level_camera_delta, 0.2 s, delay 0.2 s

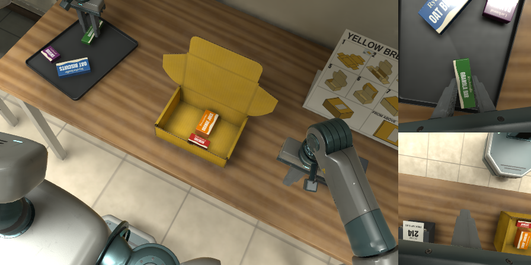R 315 883 310, 0 100 0, -90 0 44, 0. L -309 1053 930, 0 100 0, -95 0 32, 33. Base. Camera 1861, 8 89 45, 100 -9 0

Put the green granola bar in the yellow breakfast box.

R500500500500500500500 L527431449500501500494 B500500500
